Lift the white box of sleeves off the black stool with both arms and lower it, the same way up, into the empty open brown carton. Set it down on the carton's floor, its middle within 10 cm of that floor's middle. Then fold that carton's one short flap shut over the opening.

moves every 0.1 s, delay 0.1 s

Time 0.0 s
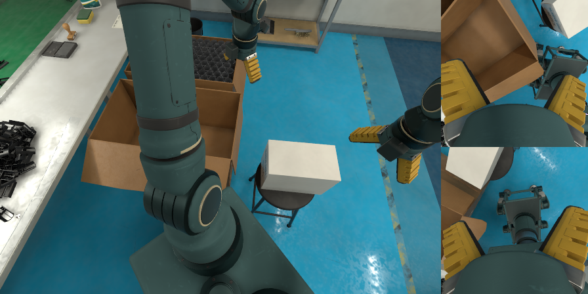C561 R590609305500600500559500419087e577517233 L517619387500600500559500419087e480519331

hold
R500502500 L500502500
R500508500e500508500 L500508500e500508500
R500516500e500517500 L500516500e500517499
R500523500e500522500 L500523500e500522500
R500526500e501523502 L500526500e501523502
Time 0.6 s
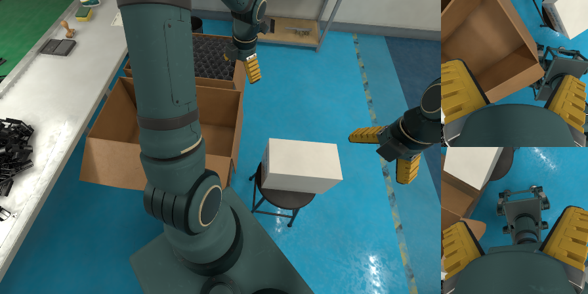C561 R590610305500600500559500419087e577516233 L517619387500600500559500419087e481518331

R500526500e501522502 L500526500e501523502
R500523500e500522501 L500523500e500522501
R500520500e500521500 L500520500e500521500
R500520500e500521500 L500520500e500521500
R500521500e500521500 L500521500e500521500
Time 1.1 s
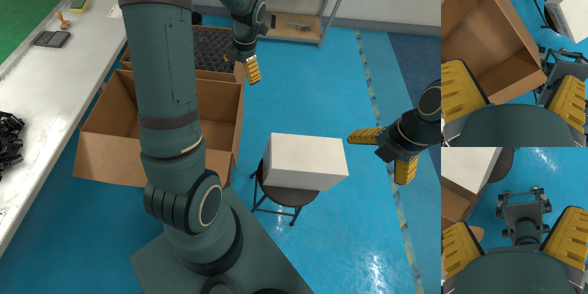C561 R590611305500600500559500419087e577517234 L517621387500600500559500419087e481519331

R500521500e500521500 L500521500e500521500
R500517500e499520499 L500518500e499520498
R500511500e499517497 L500511500e498516497
L500504500
hold
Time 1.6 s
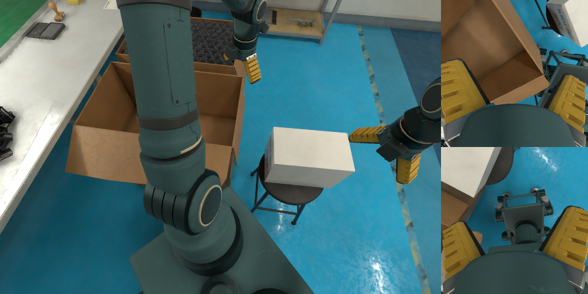C561 R590609305500600500559500419087e577517233 L517619387500600500559500419087e480519331

R500500500
hold
hold
R500501500
R501502502
R504505507501501500500
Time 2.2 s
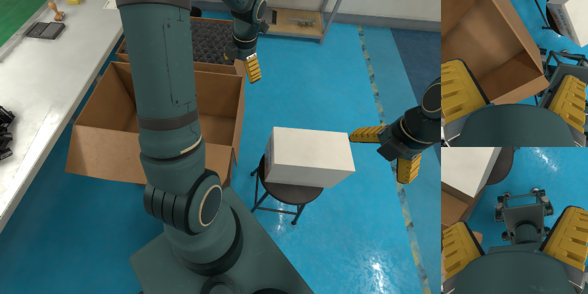C561 R590609305500600500559500419087e577517233 L517619387500600500559500419087e480519331

R508509513502502501500e510510509
R511514518503502501500e516515512
R515519523503503501500e521520516
R517523527504504502500e525524518
R520527530506506504500e529530518
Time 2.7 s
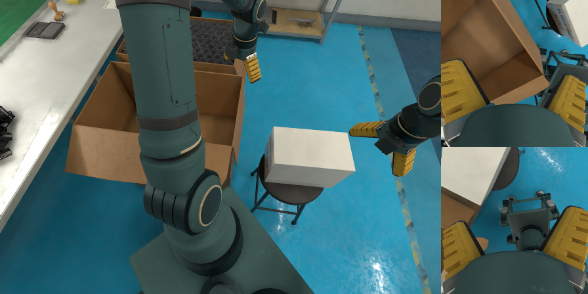C561 R594615312499600503556503417087e583523239 L517619387500600500559500419087e480519331

R523531532508507505500e532536516
R526534533509509505500e535543514
R528536531509511506500e536547510
R530537528510512507500e535549506
R534538525511514508500e534553502
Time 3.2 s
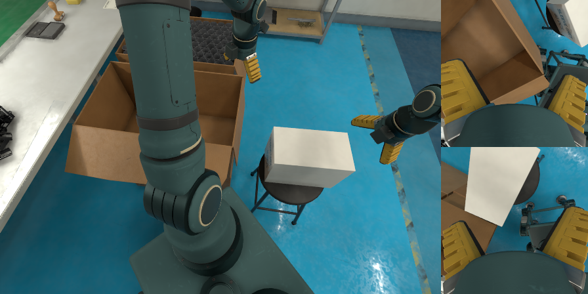C561 R607631329492598516543518411087e600543247 L517619387500600500559500419087e480519330

R536537521511515508500e531553497
R535535516511516508500e528552492
R536533511510516508500e524550490
R535531506509515507500e519545488
R531527502507514506500e514538489
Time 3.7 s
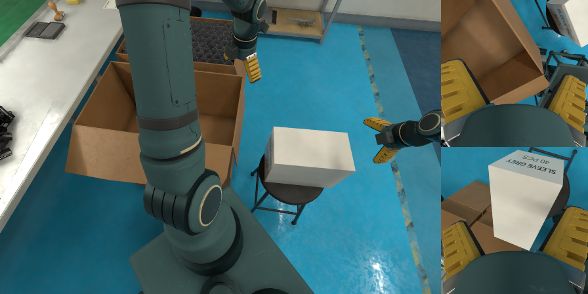C561 R625650339484592537514539409087e615571246 L517619387500600500559500419087e480519331

R526522500506513505500e511533489
R521518498505510504500
R515513498503507503500
R507506499
R503502500501501500500
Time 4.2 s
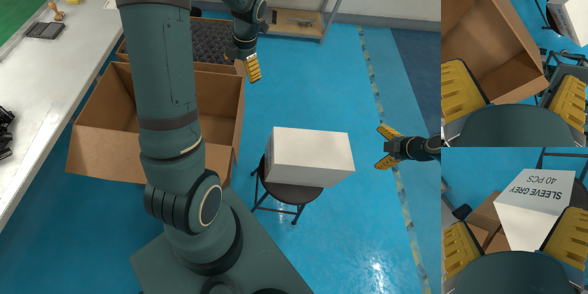C561 R638661339485586548491548412087e620587241 L517619387500600500559500419087e480519331

hold
hold
R499500500
hold
L501501500500499500500
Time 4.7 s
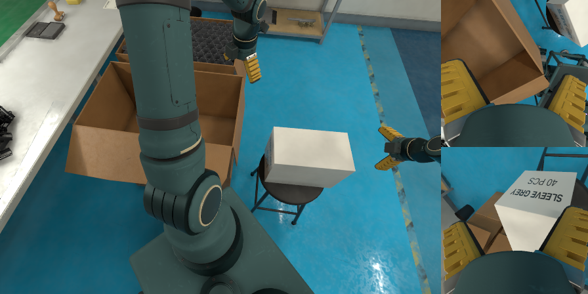C561 R639662339485586549491548413087e621587241 L517619387500600500559500419087e480519331

L503503499500497500500
L504505498500494499500
L506506496500492499500
L508508495499489499500
L510511495499487499500
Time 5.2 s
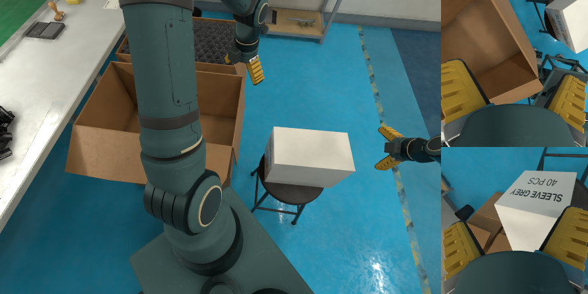C561 R639662339485586549491548413087e621587241 L519621386501600500566499425087e481520331

L510513494499484499500
L511513492499482498500
L513514491499479498500
L514516490499478499500
L515517489498476499500
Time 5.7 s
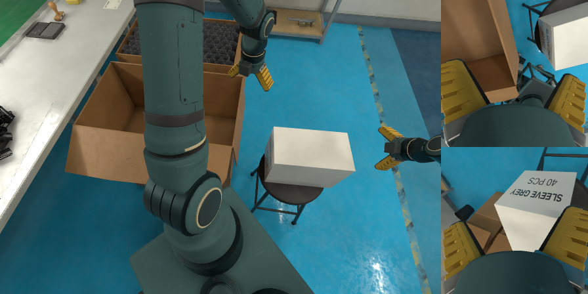C561 R639662339485586549491548413087e621587241 L525628382504600499587496451087e485522334

L515518488498474498500
L515518487498473498500
L515519486498472499500e512506506
L515518486497471499500e512506506
L514519484497470499500e514506505
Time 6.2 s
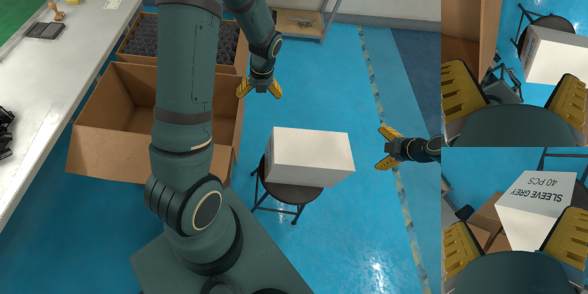C561 R639662339485586549491548413087e620587241 L533638376507600498600493498087e493524336

L513518484497470500500e516506503
L512518484497470500500e516506502
L512518484497469500500e516506502
L511517484498470500500e516505502
L509515484498471500500e516504501
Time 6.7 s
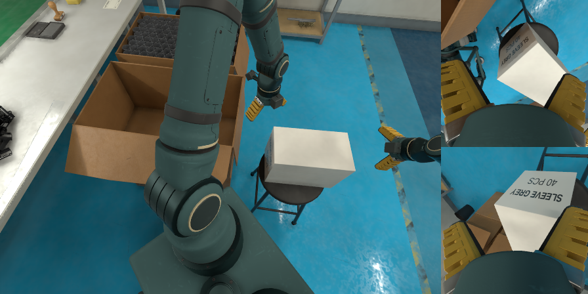C561 R639662339485586549491548413087e621587241 L540648367509600496585494552087e501527338

L508514484498472500500e516505500
L507514485497473500500e515505500
L506513487498474500500e514505499
L505511488498477500500e513505499
L504510488498479500500e512504499
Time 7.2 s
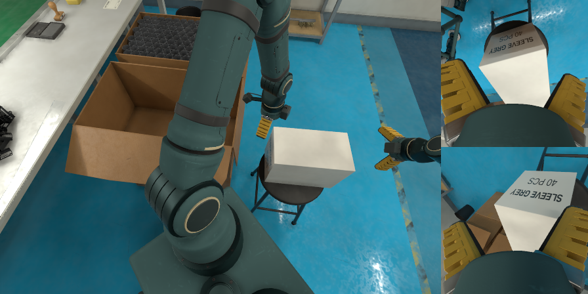C561 R639662339485586549491548413087e621587241 L544655359510599497550497587087e509530338

L504509490499480500500e511504499
L503508491499483501500e510504498
L502506492499486501500e508503498
L501505494499488500500
L501504496500490500500
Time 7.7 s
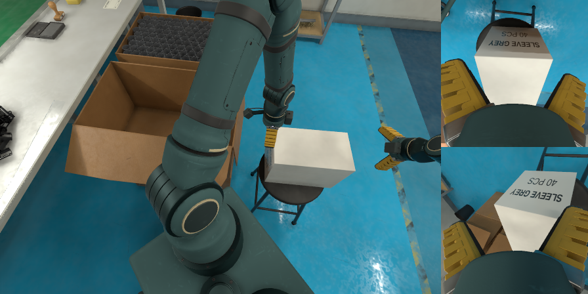C561 R638662339485586549491548413087e621587241 L545659354510599498520500598087e515532337

L501503497500493500500
L501502497
L500501499500499500500
hold
hold
R500500500500500500460 L500506500
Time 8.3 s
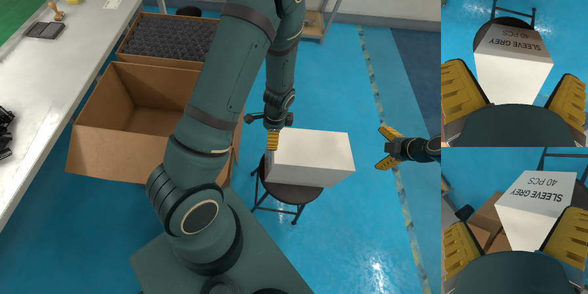C561 R639662339485586549491548413087e621587241 L546660353510599499511500599087e517532337

R499501501500500500460 L500514500
R497506504500500500460 L501524500
R493513507 L502530500
R489521511500500500460 L502534499
R487529513501500500460 L501536499500499500500
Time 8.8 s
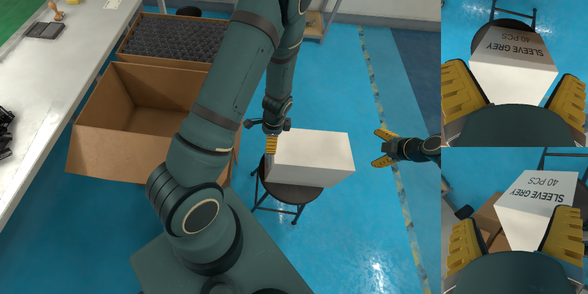C561 R637664340485586549491548413067e620589243 L546669353510599499511500599087e522540341

R490533510501500500460 L502534500
R494535506500500500460e494526509 L501532500
R497533503500500500460e495527506 L501528500
R497530501500500500465e495522504 L502524500
R494520500e497512503 L506515499
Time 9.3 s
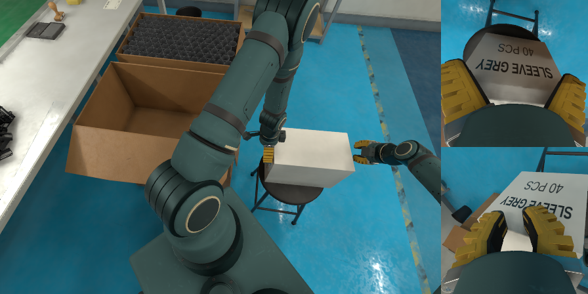C561 R633681345485585550491549413011e617602249 L547687353510599499510500599087e529556348

R491510501e498502502 L509507499
R491502501e500499501 L509502499
R491501501 L509501499
R488501501 L512501499
R486500502 L515500498
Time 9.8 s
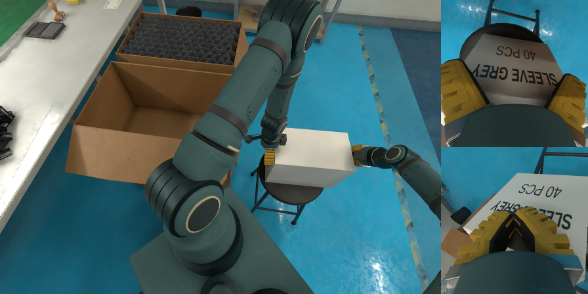C561 R630687345486586550491549413000e616604249 L549692353510600499510500599087e532559348

R485496502 L515495498
R485490503 L514490499
R484483504 L513481500
R484479504 L512476500
R485481503 L513477500
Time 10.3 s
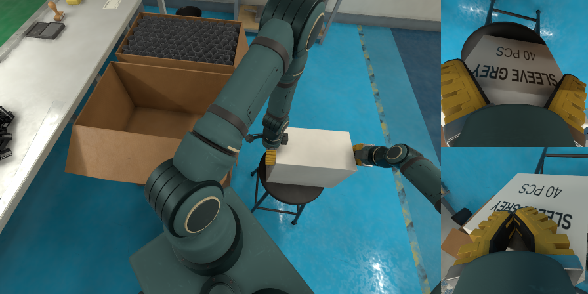C561 R630684344487586550491549413000e617600249 L550690352509600498511501599087e532557346

R485485503 L513481500
R484493504 L512488500
R484497504
hold
hold
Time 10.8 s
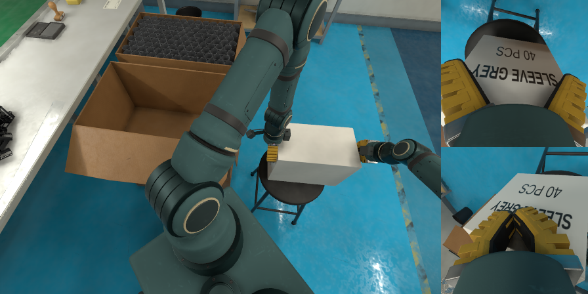C561 R630677344488586550491549413000e617595248 L550683352509600498511501599087e530551344

R485493505 L512489501
R485487507 L513483503
R485478509 L513475505
R485472510 L513469506
R486464512 L514460508e485471487
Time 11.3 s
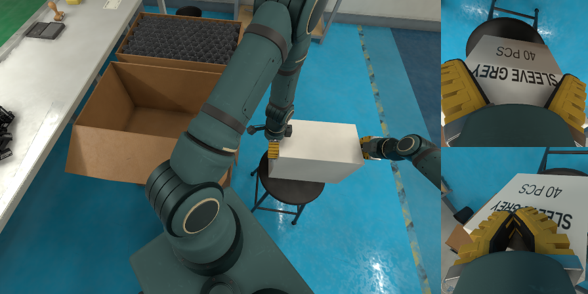C561 R630673345487586550491549413000e617592248 L550678353509600498511501599087e528547343

R486458514 L514454509e480468485
R486452516 L514449511e479467481
R486449516 L514447511e479468479
R487447516 L514444512e478469478
R486447516 L513444512
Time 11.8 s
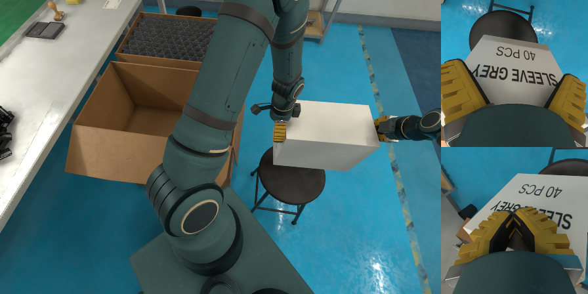C561 R632648351488586550490549413000e615581249 L551653359509600498511501599087e516532336

R486448517 L513445512
R484449517e489482510 L512446511
R479448517e488481510 L507446512
R472452518e486481511 L500449512
R461459518e485479510 L488456513
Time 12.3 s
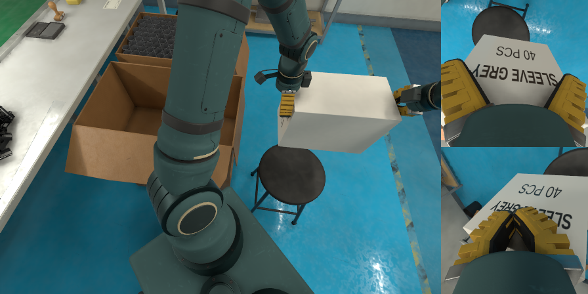C561 R631622357488586549490549413000e611570253 L550627366509600498511501599087e503520327

R450468518e485478508 L478466513
R441478516500499502500e485478507 L469477512501500499500
R436487515 L464486510
R434494513 L462492508500500499500
R434496512 L462495508
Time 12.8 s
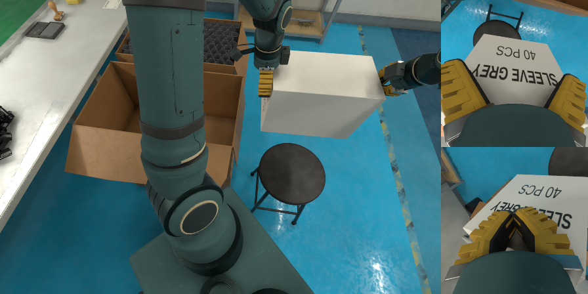C561 R611611364488586550489548413000e604560256 L531616373509600498511501599087e487514322

R434496511 L462496508
R434497511501498502500 L462496508
R434496511501499502500 L462496508501501499500
R434497511e478488515 L462497508
R433496511e477490516 L461498508
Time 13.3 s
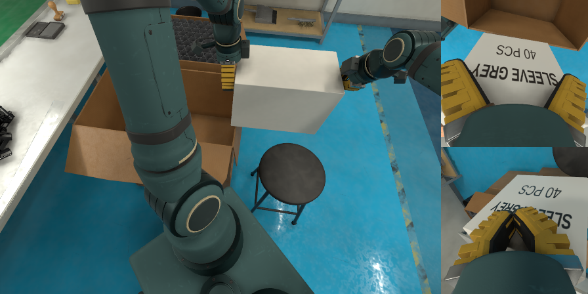C561 R586611369489586550488549414000e595552261 L505615378510599499512500599087e475513319

R434497510e475491516 L461497508
R433497510 L461497508500501500500
R433496509 L461497508
R433495510500499502500 L461498508
R434496509 L462498508
